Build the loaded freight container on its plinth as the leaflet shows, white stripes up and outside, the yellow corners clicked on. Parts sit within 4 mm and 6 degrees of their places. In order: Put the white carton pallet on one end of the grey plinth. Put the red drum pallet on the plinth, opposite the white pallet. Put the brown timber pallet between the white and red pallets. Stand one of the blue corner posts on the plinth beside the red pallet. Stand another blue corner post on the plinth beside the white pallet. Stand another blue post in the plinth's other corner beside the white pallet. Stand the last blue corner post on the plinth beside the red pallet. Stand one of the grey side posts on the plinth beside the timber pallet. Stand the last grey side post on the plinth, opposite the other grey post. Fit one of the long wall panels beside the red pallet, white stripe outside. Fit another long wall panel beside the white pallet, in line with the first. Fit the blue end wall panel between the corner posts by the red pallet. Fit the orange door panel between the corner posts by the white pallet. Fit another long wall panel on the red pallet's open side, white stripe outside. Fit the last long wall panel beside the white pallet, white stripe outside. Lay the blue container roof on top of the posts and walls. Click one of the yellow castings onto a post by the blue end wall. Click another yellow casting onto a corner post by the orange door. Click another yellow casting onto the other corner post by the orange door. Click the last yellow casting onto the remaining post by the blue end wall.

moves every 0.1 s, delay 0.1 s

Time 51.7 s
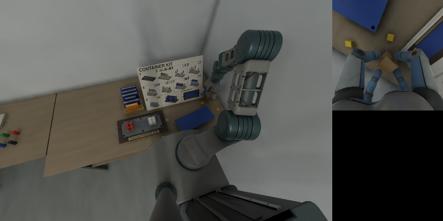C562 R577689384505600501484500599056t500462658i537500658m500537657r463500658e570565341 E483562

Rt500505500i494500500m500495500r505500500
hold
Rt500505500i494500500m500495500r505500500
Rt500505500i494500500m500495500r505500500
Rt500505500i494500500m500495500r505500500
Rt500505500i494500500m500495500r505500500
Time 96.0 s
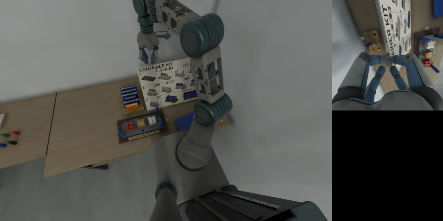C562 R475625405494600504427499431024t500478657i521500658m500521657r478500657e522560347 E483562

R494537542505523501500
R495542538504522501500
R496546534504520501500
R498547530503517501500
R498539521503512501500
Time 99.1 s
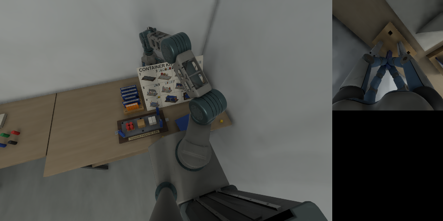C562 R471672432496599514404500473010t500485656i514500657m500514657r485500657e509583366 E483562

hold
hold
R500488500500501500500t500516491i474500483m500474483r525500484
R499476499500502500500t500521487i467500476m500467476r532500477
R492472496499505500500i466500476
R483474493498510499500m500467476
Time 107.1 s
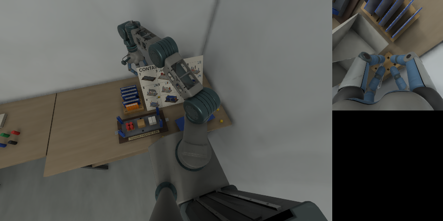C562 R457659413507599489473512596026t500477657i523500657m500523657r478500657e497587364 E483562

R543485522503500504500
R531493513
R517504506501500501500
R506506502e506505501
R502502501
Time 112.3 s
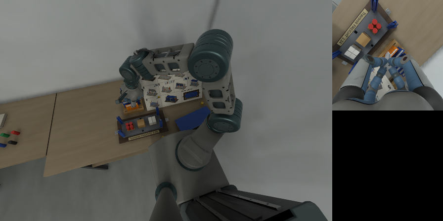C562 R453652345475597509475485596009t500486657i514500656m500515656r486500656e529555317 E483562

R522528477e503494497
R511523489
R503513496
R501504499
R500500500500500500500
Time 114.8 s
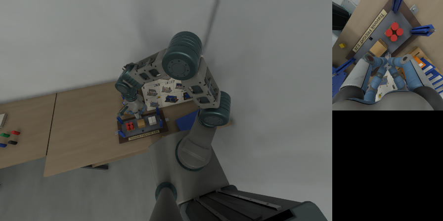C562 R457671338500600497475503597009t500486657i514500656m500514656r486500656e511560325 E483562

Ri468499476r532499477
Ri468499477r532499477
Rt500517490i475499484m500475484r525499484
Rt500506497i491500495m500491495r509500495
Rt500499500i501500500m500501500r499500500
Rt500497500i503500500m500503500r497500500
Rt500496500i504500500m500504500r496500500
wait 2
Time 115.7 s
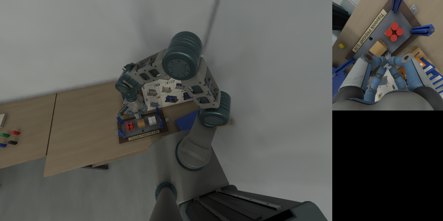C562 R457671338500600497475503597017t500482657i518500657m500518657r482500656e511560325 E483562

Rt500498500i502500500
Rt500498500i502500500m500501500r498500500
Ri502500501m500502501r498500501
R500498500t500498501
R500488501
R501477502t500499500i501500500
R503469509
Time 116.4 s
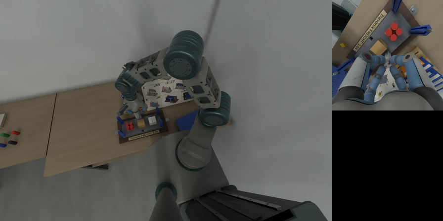C562 R457667338500600497475503597024t500478658i521500658m500521658r479500657e512560324 E483562

R507465519
R512463532
R517462543501500500500
R517462549502500500500
R515462550502500500500
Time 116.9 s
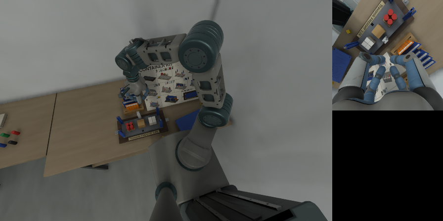C562 R463648354499600498474502597024t500478657i522500657m500521658r479500657e522554326 E483562

R513462551503500500500
R513463551504500500500
R513466551505500500500
R512471552505500501500
R511479553505500501500
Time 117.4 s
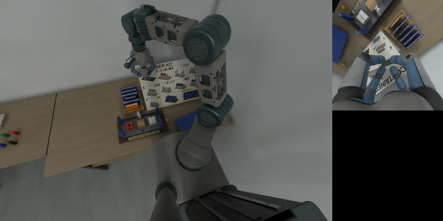C562 R470628381498600504474496597024t500478657i522500657m500521658r479500657e526553332 E483562

R510488552505500500500
R510499551505500500500e491513522
R510509551505499501500
R511520551506500501500
R510529548506500501500
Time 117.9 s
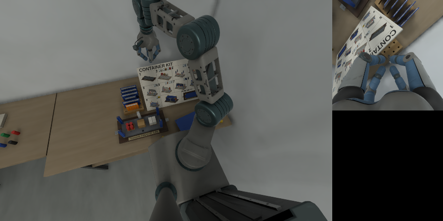C562 R476626409496599511474488596024t500478657i522500657m500521658r479500657e523559343 E483562

R510537542506500501500
R513542536505500501500
R513546530504500501500
R510547524504500501500
R506540516
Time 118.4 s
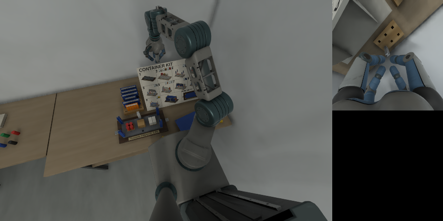C562 R483647429495598518474481595024t500478657i522500657m500521658r479500657e522568355 E483562

R503529509
R501515504
R500505501
hold
hold
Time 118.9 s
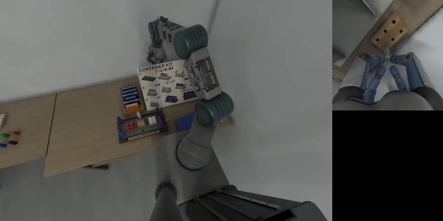C562 R484657432494598520474479594024t500478657i522500657m500521658r479500657e521572359 E483562

R499511503
R498522505501499500500e497514507
R497527506
R498526505
R498523504500500500500
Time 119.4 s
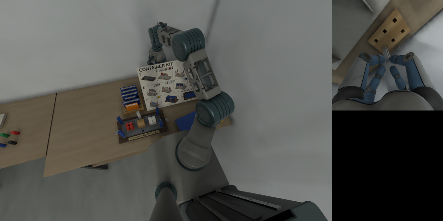C562 R483665434494598521473479594024t500478657i522500657m500521658r479500657e520577361 E483562

R499520504
R500511502
hold
R500500499
hold
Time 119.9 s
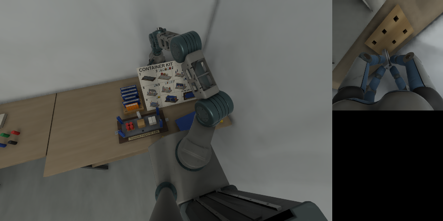C562 R483672436494598521473479594024t500478657i522500657m500521658r479500657e519581364 E483562

Rt500504500i495500500m500495500r505500500
R500500500
Rt500504500i495500500m500495500r505500500
Rt500504500i495500500m500494500r505500500
Rt500504500i495500500m500494500r505500500
Rt500501499i497500498m500497498r503500498
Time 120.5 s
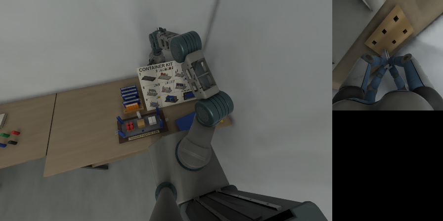C562 R483672436494598521473479594015t500483657i517500658m500516658r484500658e519581364 E483562

Rt500505497i490500495m500490494r510500495
Rt500510494i484500490m500483489r516500490
Rt500511494i482500490m500482490r518500490
Rr517500490
hold
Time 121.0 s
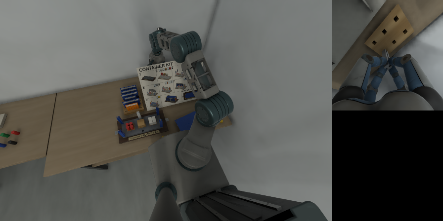C562 R483672436494598520473479594011t500484656i515500657m500514657r486500657e519581364 E483562

hold
R500487500t500516491i474500483m500474483r525500483
R497474499t500521487i467500477m500467476r532500477
R488470495i467500476r533500476
R477474490499500499500
R468478486499500498500m500467476
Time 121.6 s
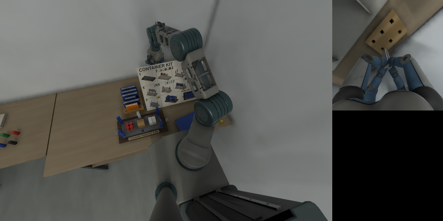C562 R479662434494598521473479594010t500485656i514500657m500514657r486500656e518577362 E483562

R463480482498500497500
R460483476497500498500
R458486471496500498500e474500491
R455487466495500498500
R453488462494501498500
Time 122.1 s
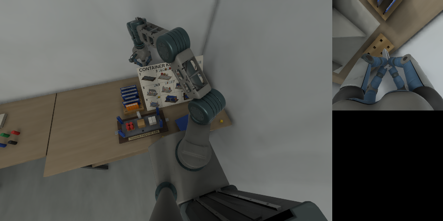C562 R459653422498599515472485595010t500485656i514500657m500514657r486500656e506574357 E483562

R455489459493501499500
R461490456493500500500
R470489451493501501500
R478489446493501501500
R489489446493500502500
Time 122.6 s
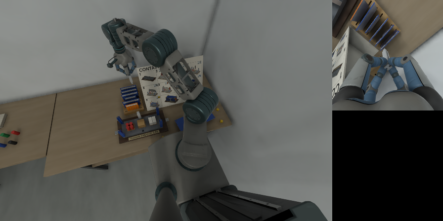C562 R438647397499600504474496597010t500485656i514500657m500514657r486500656e494573351 E483562

R500490447493500503500e520485484
R511490445494501504500e529481480
R518491440494501504500e535477475
R524492437494501505500
R527496437495501506500
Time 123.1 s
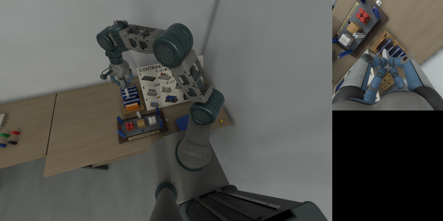C562 R441642367493600494475504597010t500485656i514500657m500514657r486500656e505562339 E483562

R530502438496501506500
R532510440497500506500
R533521445499500506500
R534531451500500505500
R532538458500500504500
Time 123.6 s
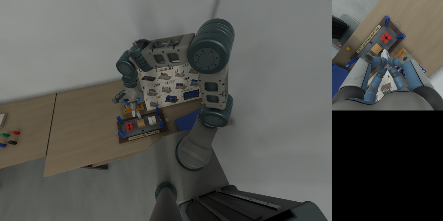C562 R456648335482598492476504597009t500485656i514500657m500514657r486500656e527552322 E483562

R528540466500500503500t500519489i467500476m500466475
R519534479501500501500e501504490
R510525490
R503514497
hold
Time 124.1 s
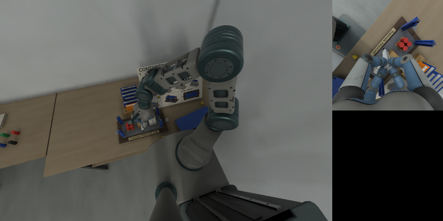C562 R466665323479598493476502597009t500485656i514500657m500514657r486500656e531552316 E483562

R500500500
hold
hold
hold
R499502500497499501500
R498505500495498501500
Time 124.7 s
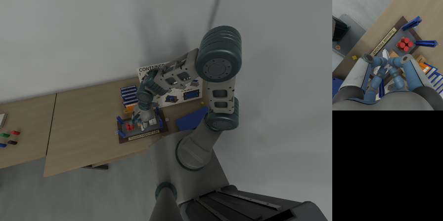C562 R467666322479598493476502597009t500485656i514500657m500514657r486500656e531552316 E483562

R499506501
R500505502
R502502502499500500500
R503501504
R503501505501500500500
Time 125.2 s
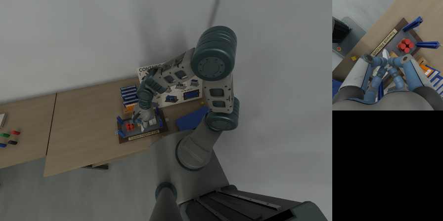C562 R466668323478597488474506596009t500485656i514500657m500514657r486500656e529554318 E483562

R502501503503500499500
R498500496506500496500
R494501490510500494500
R491502486514500492500
R491503483515500492500
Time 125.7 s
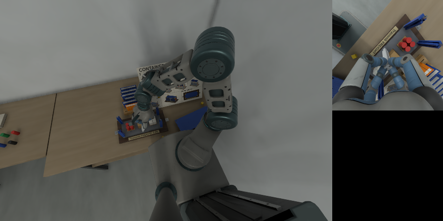C562 R466668322483598495474500597009t500486655i514500657m500514657r486500656e527553316 E483562

R492506485513500493500e474502488
R494507489510500495500e474501493
R496506494506500497500e481501496
R498504498i466500475m500466474e490501498
R500502500e496500500
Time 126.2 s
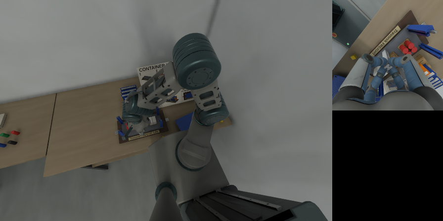C562 R463671316494599515473484595009t500485655i514500657m500514657r486500656e516554311 E483562

R500501500
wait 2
Rt500514493i473500483m500473482r526500484
Rt500505498i490500495m500490495r509500495
Rt500499500i501500500m500501500r499500500
Rt500497500i503500500m500503500r497500500
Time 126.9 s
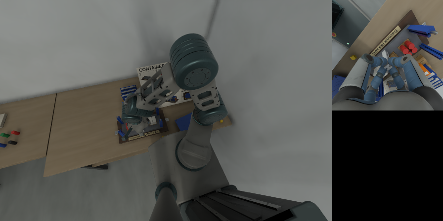C562 R463671317494599515473484595010t500485656i515500657m500514657r486500656e515554311 E483562

Rt500496500i504500500m500504500r496500500
hold
hold
Rt500501500
Rt500499500i503500500m500503500r497500500
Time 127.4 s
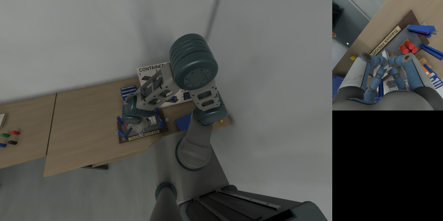C562 R463671316494599515473484595019t500481656i519500657m500519657r481500657e515554311 E483562

Rt500498501m500503500
R500498500t500497501i503500500m500503500r497500501
R501491499r498500501
R501481497
R502471495t500499500r499500500
R502464494
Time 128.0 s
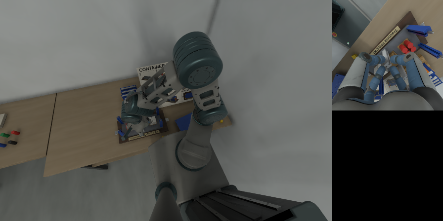C562 R463666316494599515473484595025t500478657i523500657m500522657r478500658e520551311 E483562

R502459493
R502459493
R502467495
R501477497
R500488498
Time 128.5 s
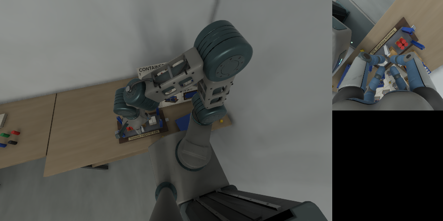C562 R464648313493599515473484595026t500478657i523500657m500522657r478500657e530548313 E483562

R500496499
hold
hold
Rt500499501i501500501m500501500r499500500
Rt500489504i514500504m500510504r486500504
Rt500468507i545500507m500533507r454500507
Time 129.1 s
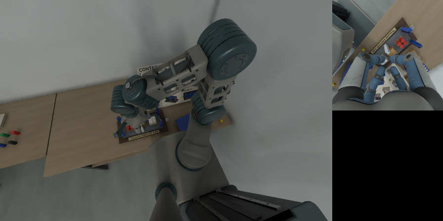C562 R464644312494599515473484595027t500477658i523500658m500523657r477500657e531548313 E483562

Rt500449504i572500497m500552504r428500498
Rt500448498i579500482m500559497r421500482
Rt500461493i554500481m500543493r446500480
Rt500479494
Ri514500490r486500490
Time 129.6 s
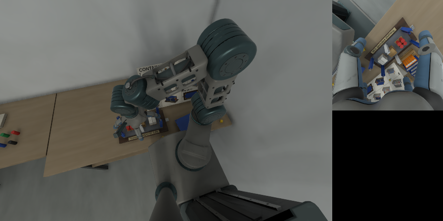C562 R464644312494599515473484595157t500412659i610500649m500588660r390500649e531548313 E483562

Ri511500491r490500492
Rt500505500m500495500r491500493
R497501504t500512500m500488500
R493502510t500512500m500488500
R489503515t500511500i501500499m500489500
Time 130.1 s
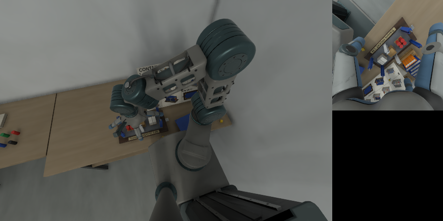C562 R463645314494599515473484595146t500418658i623500639m500583658r376500638e530548313 E483562

R486504518t500511500m500489500
R483504522499500500500t500511500m500489500
R480505526499500499500t500511500m500489500
R479506528499500499500t500511500m500489500
R478506528498500499500t500511500m500489500
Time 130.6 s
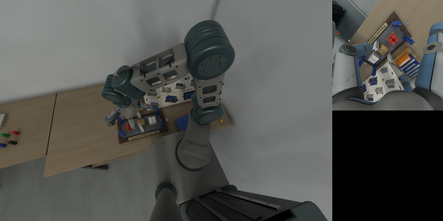C562 R455647325496599514473486595117t500433658i624500638m500569658r376500638e523549315 E483562

R478505528t500511500m500489500
R478505528498500500500t500512500m500489500
R478505528498500499500t500512500m500489500
R478505528498500499500t500512500m500488500
R477506528497500499500t500512500m500488500
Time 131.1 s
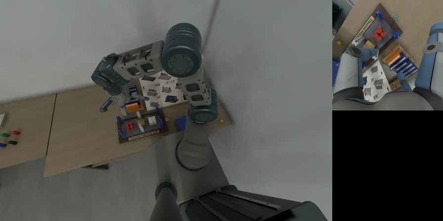C562 R443650340498600509472490596082t500451658i624500638m500553658r376500638e509554321 E483562

R478506529497500499500t500513500m500487500
R479507529498500499500t500513500m500487500
R480507529498500499500t500513500m500487500
R480507529498501499500t500513500m500486500
R480508529498501500500t500513499m500486499
